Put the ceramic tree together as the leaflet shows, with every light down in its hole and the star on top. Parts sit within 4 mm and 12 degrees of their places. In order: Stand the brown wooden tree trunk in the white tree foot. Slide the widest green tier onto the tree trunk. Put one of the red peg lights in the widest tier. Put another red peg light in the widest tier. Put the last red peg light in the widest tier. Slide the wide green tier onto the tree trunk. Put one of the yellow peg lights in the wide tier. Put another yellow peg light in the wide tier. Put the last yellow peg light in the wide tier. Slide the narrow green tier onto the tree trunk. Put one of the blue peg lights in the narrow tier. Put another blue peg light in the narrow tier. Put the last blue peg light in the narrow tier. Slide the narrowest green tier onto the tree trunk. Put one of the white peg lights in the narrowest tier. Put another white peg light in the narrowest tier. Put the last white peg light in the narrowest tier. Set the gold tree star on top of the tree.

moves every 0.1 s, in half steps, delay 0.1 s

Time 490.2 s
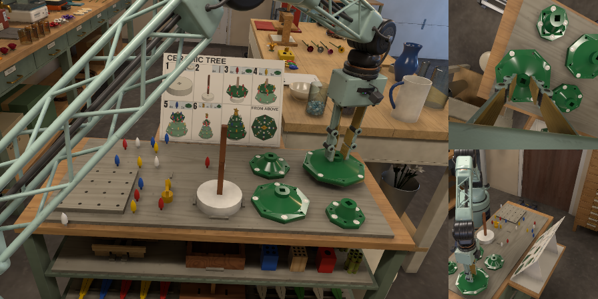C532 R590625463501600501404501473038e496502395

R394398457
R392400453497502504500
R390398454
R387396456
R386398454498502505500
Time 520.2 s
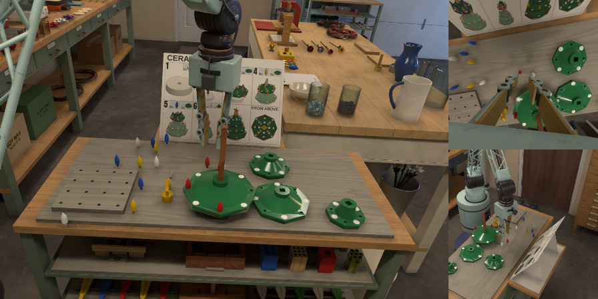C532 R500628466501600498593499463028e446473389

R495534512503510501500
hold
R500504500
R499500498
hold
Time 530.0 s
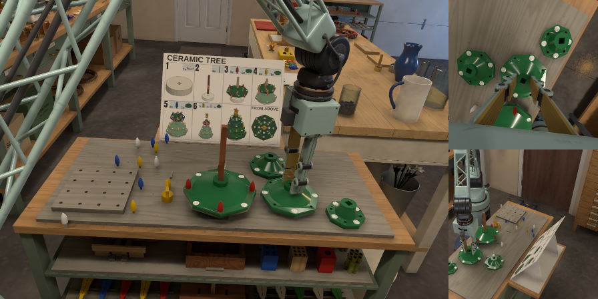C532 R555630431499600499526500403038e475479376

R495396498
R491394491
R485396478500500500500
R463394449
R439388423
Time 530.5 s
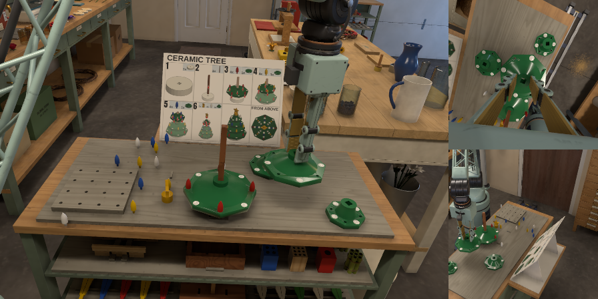C532 R551602425500600500526500403038e461469365

R419384422
R404386438
R399398472
R400414505496498504500
R400444536
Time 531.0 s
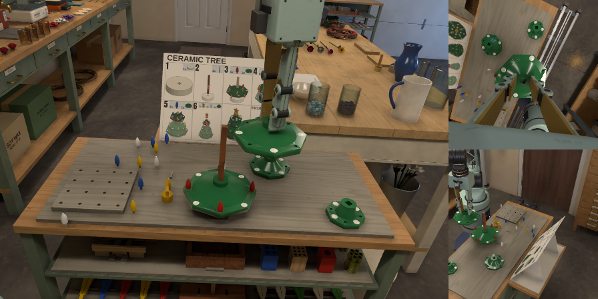C532 R526574413502600501526500403038e432458346

R401470556
R418490563
R441502556
R470520535
R488532512
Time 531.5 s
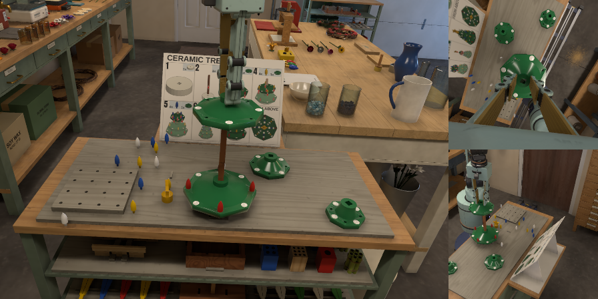C532 R507572425501600498527498404038e425457347

R499532503
R503524501
R503512501
hold
hold
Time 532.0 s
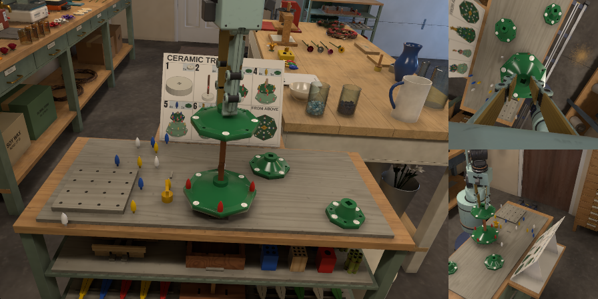C532 R508578426500600500527500404038e427457348

hold
hold
R500500500
R500504500
R500506500
R499506498
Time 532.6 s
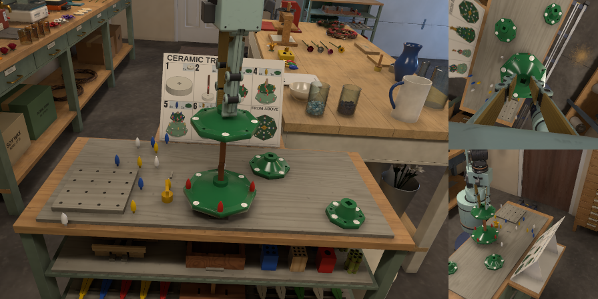C532 R508579426500600500527500404038e427457348

R497506499
R500506500
R501502502
hold
hold
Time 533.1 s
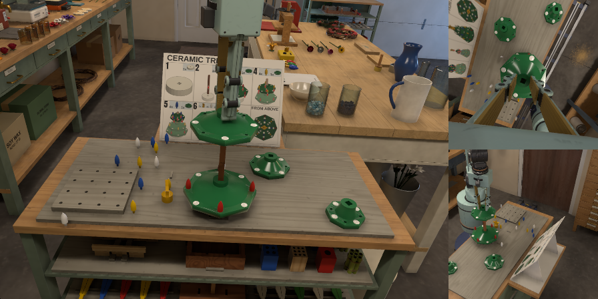C532 R507581426500600500527500404038e427457349

R500502500
R500514500
R497536499
R496556497
R498570496
R500576496
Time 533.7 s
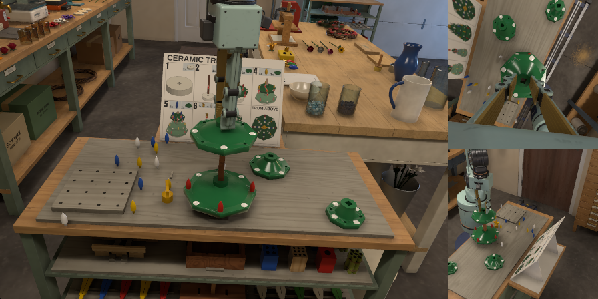C532 R507591426500600500527500404038e430458352

R502578499
R503578501
R501572502
R498562501
R499540503
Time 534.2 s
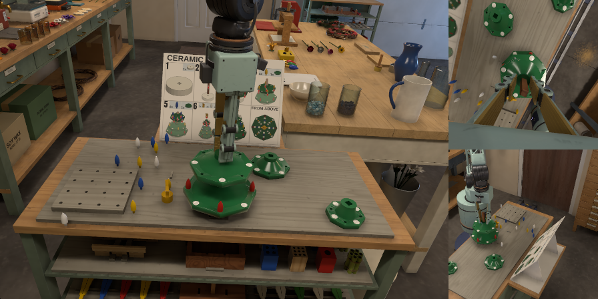C532 R508613426500600500527500404038e438461359

R501518502
R500502500
hold
hold
hold
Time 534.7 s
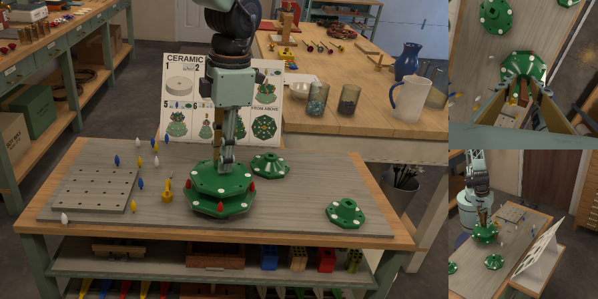C532 R508617426500600500527500404038e439462361

R500500500500500500515
hold
hold
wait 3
R492490497
R481476494
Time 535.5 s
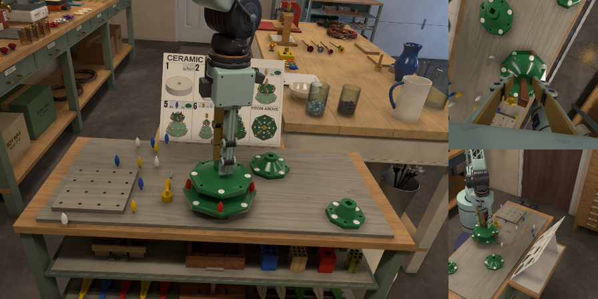C532 R507617426500600500527500404054e439461360

R460468491
R445470496500504500500
R442480518498516501500
R449492545499532503500
R447502573499546503500
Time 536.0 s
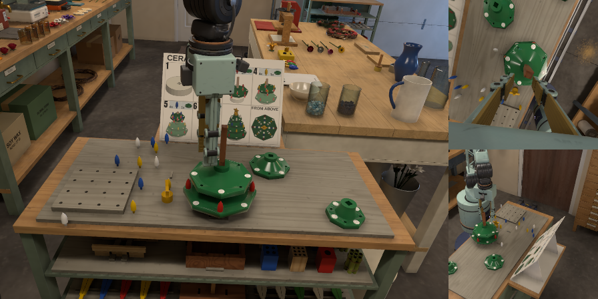C532 R495610427501600500518500402054e429459356

R441502587501554502474
R437504594501558502500
R437506594502560504500
R438508596504560503500
R440512595505560502500
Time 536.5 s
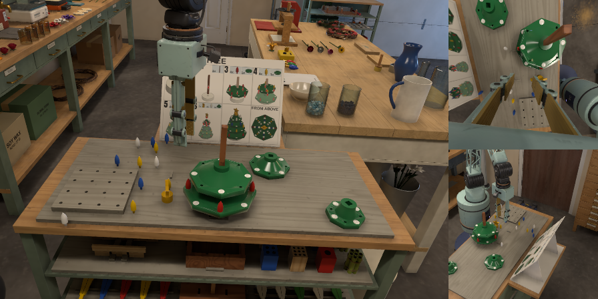C532 R479611450501600498466498406054e428461369

R438514596506560504500
R438538600506562504500
R435568599505564502500
R440584590505556502500
R450582570506546504500
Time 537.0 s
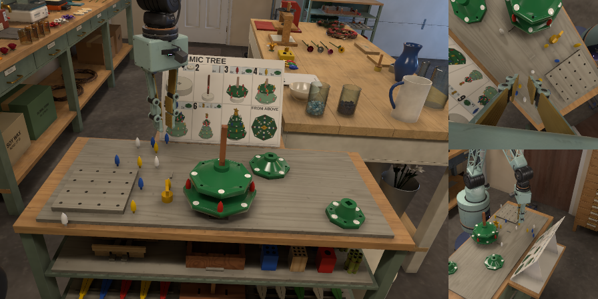C532 R461621476501600498420500440028e427469390

R469564545506530504500
R487540522
R496516506505504502500
R501506502
hold
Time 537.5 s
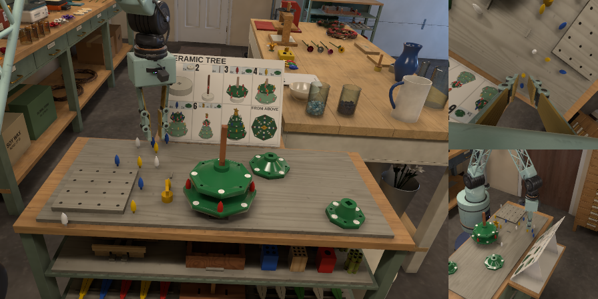C532 R456633484500600499410500456028e427473399

hold
R500504500
R500522500
R497540499
R497542499
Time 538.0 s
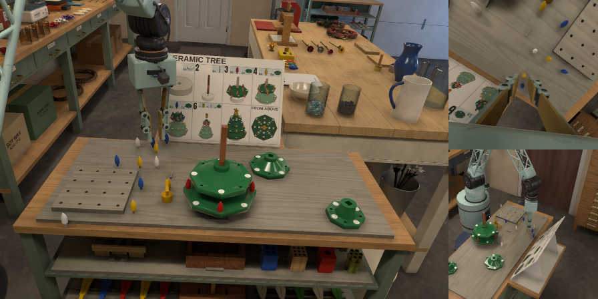C532 R456636484500600500410500456028e428474401

R497530499500500500481
R498516501
R500508500
hold
hold
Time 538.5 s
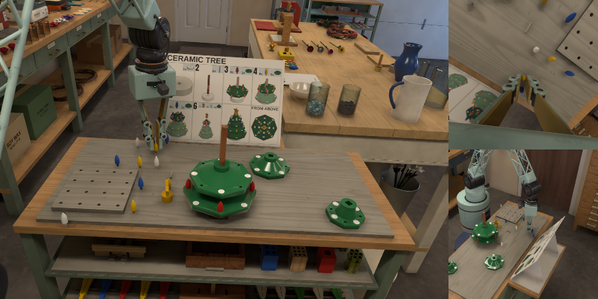C532 R455642484500600500410500456013e429476403

hold
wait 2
R498494501
R500482500
R506456495500498500500
R517430485500496500500
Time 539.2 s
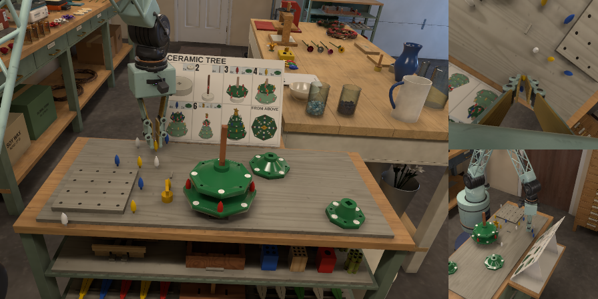C532 R456638483500600500410500456012e428474400

R534410461500492500500
R551406437500486500500
R570422412498482501500
R583446398496480500500
R589476396496480500500
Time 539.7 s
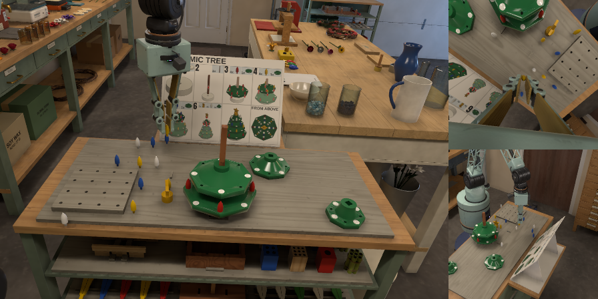C532 R471617465499600502417501444012e429464377

R585496397495480498500
R582504404494480496500
R575504412494482496500
R557500431496486496500
R537500453496490496500
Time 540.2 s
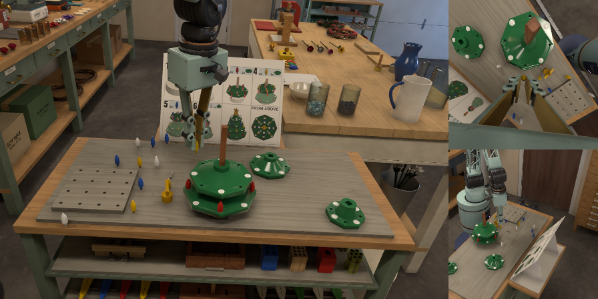C532 R492616442498600503428500430012e434462365

R517502476496494496500
R505506493
R500512500
R502516499497500499500
hold
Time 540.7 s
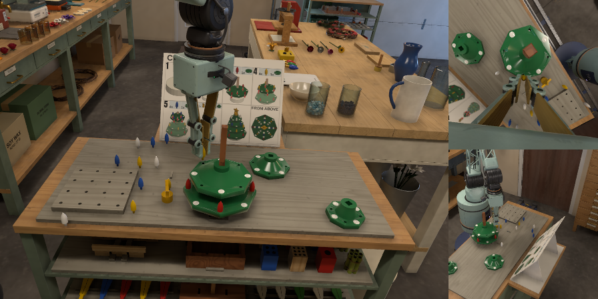C532 R494618439500600500430500428012e435462366

R500504500
hold
hold
R500500500
R501502502
R502506504
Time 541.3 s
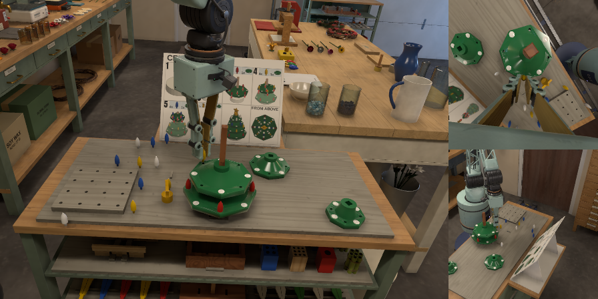C532 R494619439500600500430500429012e436462366

R501508502
R501508502
R500508500
R500510500
R500512500
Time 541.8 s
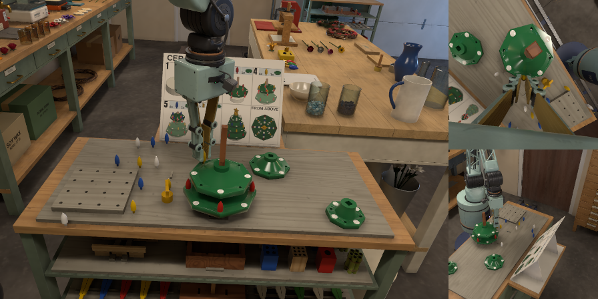C532 R494621439500600500430500429012e437463368

R500512500
hold
hold
hold
R500500500500500500514
R500500500500500500513
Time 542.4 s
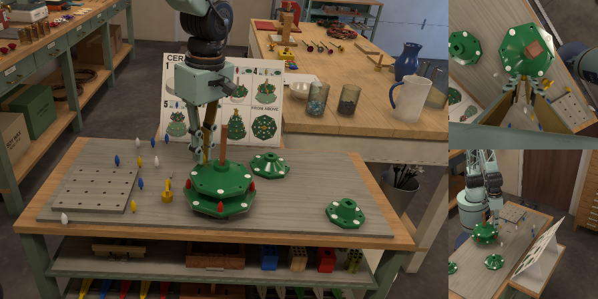C532 R494622439500600500430500429012e437463368

hold
hold
hold
hold
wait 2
R500492500500498500500
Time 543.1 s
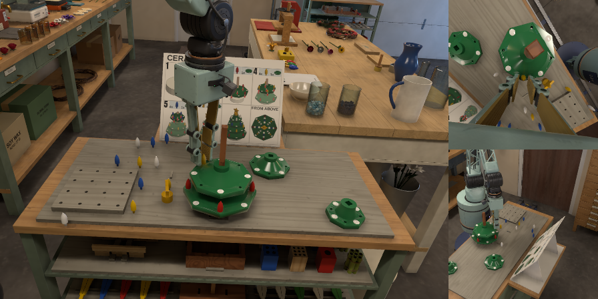C532 R494622439500600500430500429026e437463368

R499480503500494500500
R492460511500482500500
R485448519500464500500
R475456526500440500500
R470476529500420500505
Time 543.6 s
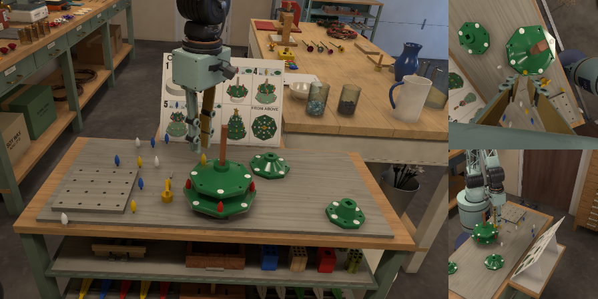C532 R491612443500600500452501412026e432461365

R467494528498412501500
R464498518499414503500
R467500510501414502500
R470500502501414502497
R471506492501416502500
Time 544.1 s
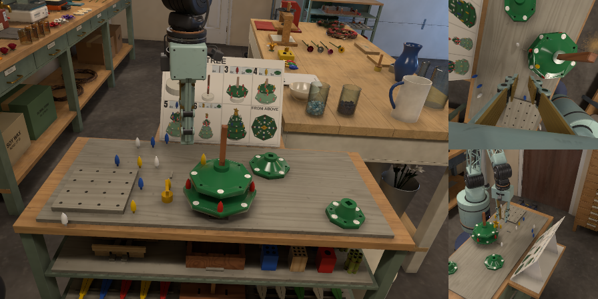C532 R482611447501600500533499406029e429461365

R472516485501418502500
R471534477501418502500
R472560471501418502500
R478574469500426500500
R482576469500442500500
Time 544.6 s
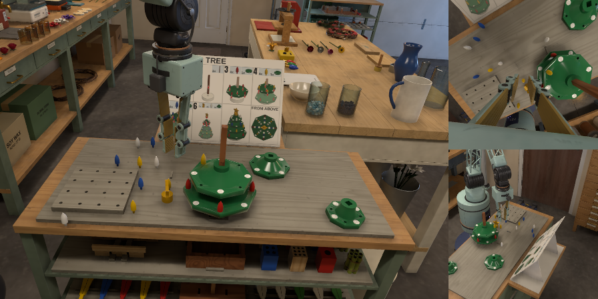C532 R475624440500600500589500454028e428461365

R488560477500464500500
R496536488500484500500
R498516496
hold
hold
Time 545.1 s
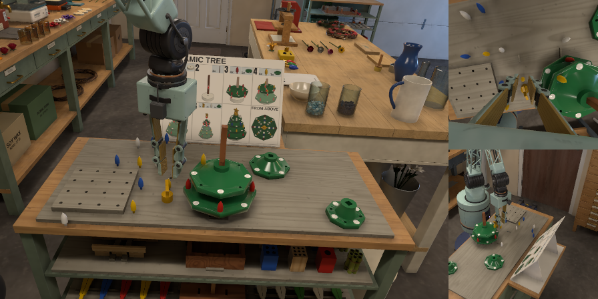C532 R473633437500600500596500471028e430462369

hold
hold
R500522500
R501542502
R502546504
R501532502500500500481
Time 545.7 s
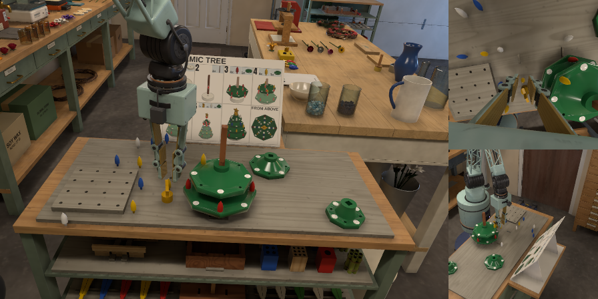C532 R474639438500600500595500470028e434464374

R500518500
R499508498
hold
hold
hold
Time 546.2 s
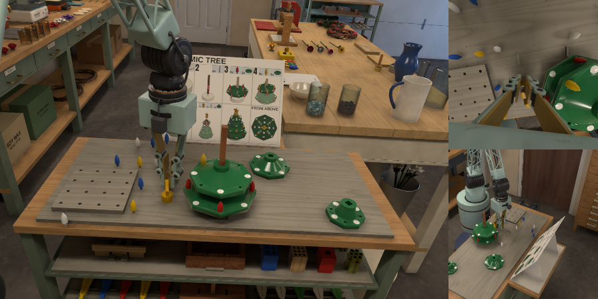C532 R473642437500600500595500470012e435465376

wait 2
R500492500
R503482501500504500500
R519456506500514500500
R538430514500528500500
R561410519499546503500
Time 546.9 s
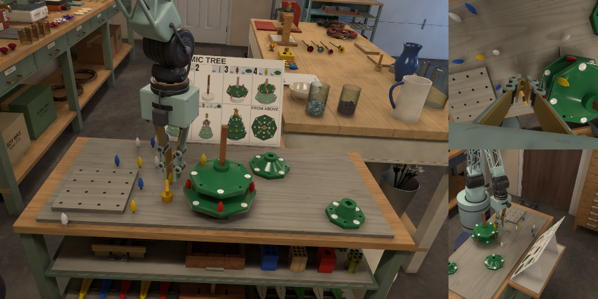C532 R477633439500600500592500460012e433463371

R572402520498560501500
R576398514498566501500
R571392507499568498500
R570396497498570496500
R569398486496570497500
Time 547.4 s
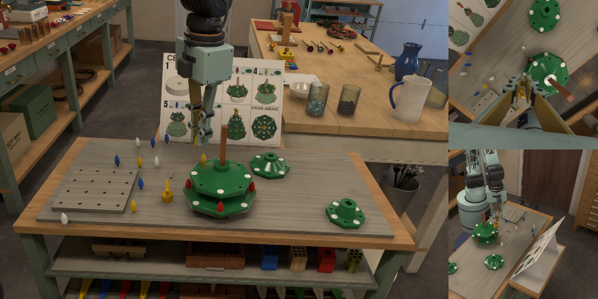C532 R496605442499600501552501415012e433461362

R565394479497570499500
R557394476497570499500
R550416466497570499500
R548448456497570499500
R543500443497568499500
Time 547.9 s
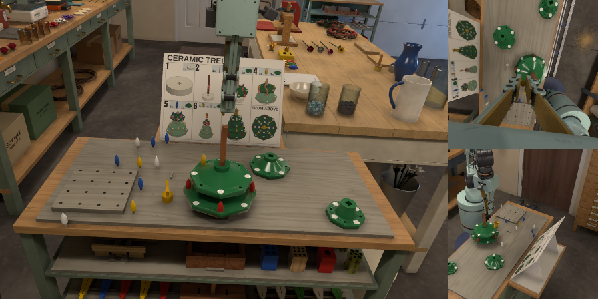C532 R511581434499600501488501401012e432459355

R539546434497568499500
R532578426496568497500
R526590422496566497500
R518596433498552496500
R511598450498534496500
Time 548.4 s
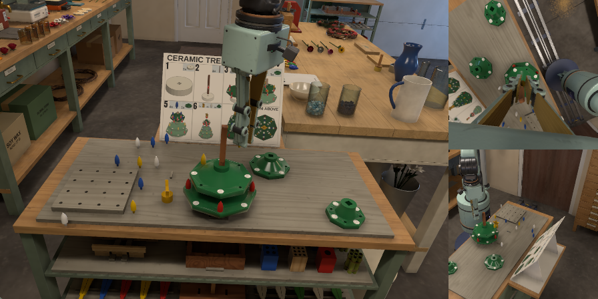C532 R520601415498600501435500424012e438460352

R505590473496518497500
R505578493496508497500
R503552501
R498528501
R497508499
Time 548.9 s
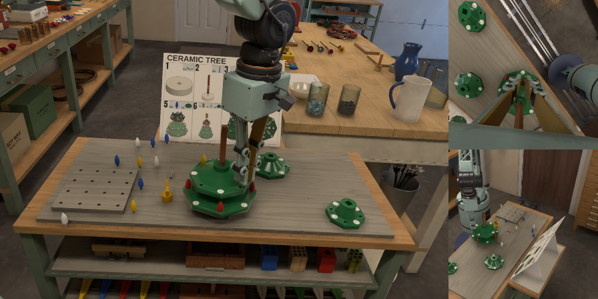C532 R521618412499600499429499430012e445462357

hold
hold
R500502500
R501508502
R501510502
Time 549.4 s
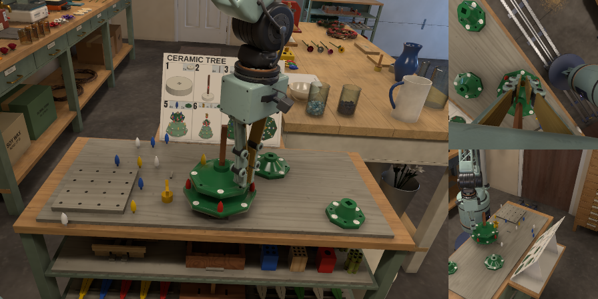C532 R521619412499600500429500430012e446462357

R500510500
R500510500
R500510500
R500510500
R500510500
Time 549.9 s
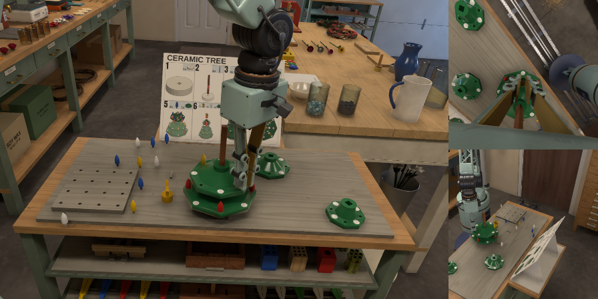C532 R521621412499600500429499430012e447463358

R499508503
hold
R500500500
R500500500502500499500
hold
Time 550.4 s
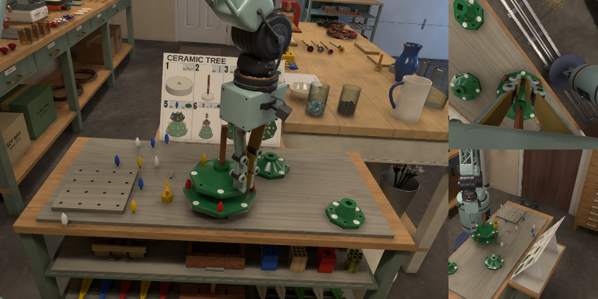C532 R521623413500600500429500430012e447463359

hold
hold
R500500500500500500515
R500500500500500500513
hold
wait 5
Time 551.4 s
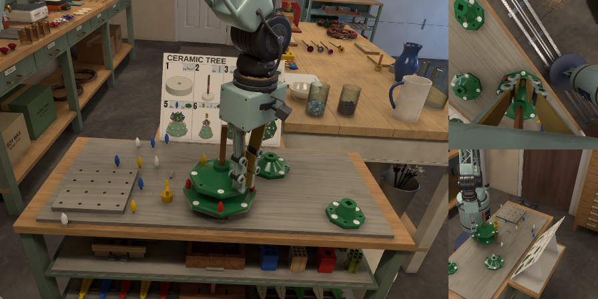C532 R521623413500600500429500430026e447463358

hold
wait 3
R500490500
R498476501
R498454501500498500500
R497444499500494500500
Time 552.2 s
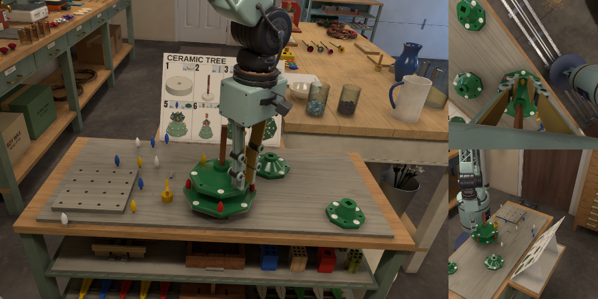C532 R520617413500600500429500430026e444462356

R488456493498478501500
R475480486498460501500
R461496479498440501500
R450496476500424500500
R446498477501418502500
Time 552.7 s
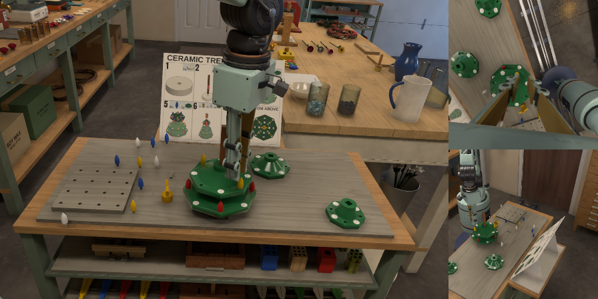C532 R512611408501600500466500406026e435459350

R447500479499416503505
R447502484498414501500
R445502487498414501500
R444500490499414503497
R445500492499412503500
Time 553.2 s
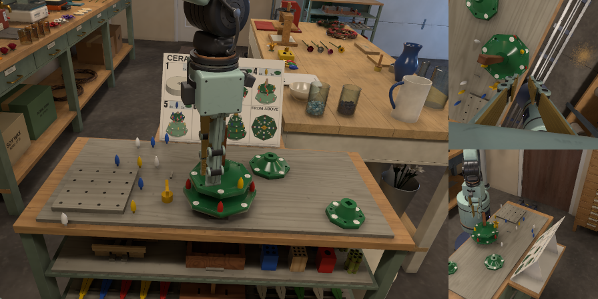C532 R498611404501600500545500411031e424456343

R448500499499412503500
R460500513499410503500
R469502527497408504500
R471500532499408503500
R469500536501408502500
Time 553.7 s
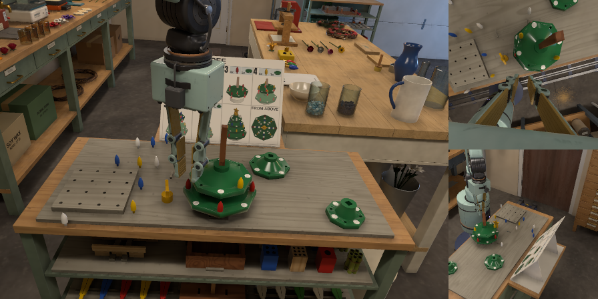C532 R487611408501600499597499477027e419455342

R464500540501408502500
R459502543500410504500
R450506538502410504500
R436524523502408504500
R416552497502410504500
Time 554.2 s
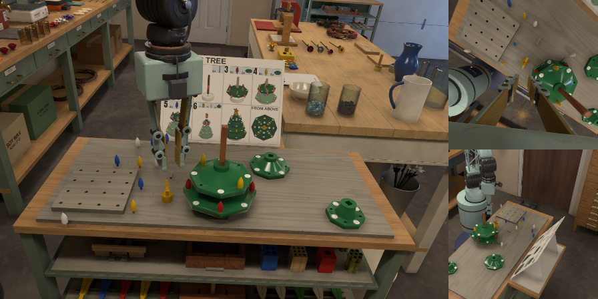C532 R473614417501600498580500560027e417456345

R409576478504418503500
R413582465504436503500
R437568468502458504500
R470544484503480505500
R493522495
